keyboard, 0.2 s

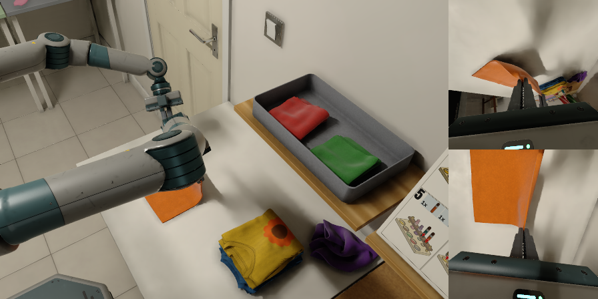R -80 993 813, 18 98 12, 82 -22 53, 3. L -182 1003 996, 22 70 -68, 97 -17 15, 3. Base. Camera 1115, 0 73 69, 100 0 0

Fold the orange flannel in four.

R> a7 f1 s5 i1 l1 z2 L> a8 s6 i3 e4 l2 x2
